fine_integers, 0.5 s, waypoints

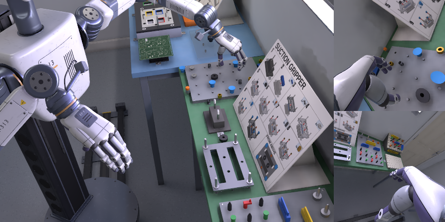R 478 -262 1129, 0 0 -100, 100 0 0, 96, tips 15 -12 123, 21 106 124, 4 106 125, -13 107 122, -28 104 102. L 504 520 887, 2 5 -100, -100 6 -2, 64, tips 15 -7 124, 24 -87 125, 6 -86 126, -10 -40 66, -21 -39 59. Base. Camera 934 -709 1754, -40 65 -64, 89 45 -10
47782,-26232,112867,22215,22212,-4,9600,1496,-1198,12308,2110,10568,12423,396,10621,12529,-1254,10671,12162,-2814,10438,10221,50374,51980,88700,-21235,22447,306,6402,1472,-739,12427,2403,-8661,12520,595,-8620,12558,-962,-4026,6586,-2118,-3886,5941,0,0,0

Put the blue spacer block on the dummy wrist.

47786,-26228,112866,22215,22214,-2,9600,1493,-1193,12310,2113,10562,12425,394,10616,12531,-1256,10666,12164,-2814,10434,10224,58246,58258,88848,-14229,26155,980,9445,1464,1128,12349,2396,-10359,12564,599,-10585,12576,-964,-4030,6603,-2098,-3901,5856,5,-6,1
